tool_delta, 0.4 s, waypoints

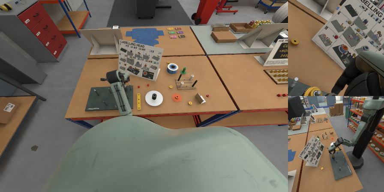R -170 652 501, 0 100 0, 19 0 98, 9, tips 20 36 149, 21 75 150, 8 53 76, -13 52 67. Base. Head -26 59. Camera 763, 0 86 51, 100 0 0

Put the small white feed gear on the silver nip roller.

R500500510500500500491t501513497i502487496m500501499r500500500
